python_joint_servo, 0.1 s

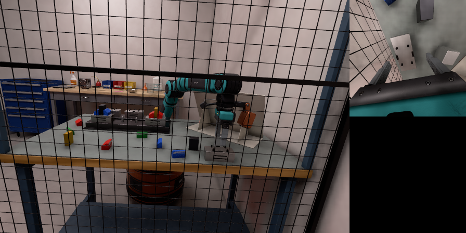R joints -10 32 54 0 93 -66, 948 163 90, 0 0 -100, -97 23 0, 94. Base. Camera 1563 -170 346, -95 20 -25, 19 98 6
arm.servo_j([-0.183, 0.558, 0.949, -0.004, 1.632, -1.160])
arm.gripper.move(0.094)
base.move(0.000, 0.000, 0.000)

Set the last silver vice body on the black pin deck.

arm.servo_j([-0.183, 0.555, 0.961, -0.003, 1.619, -1.161])
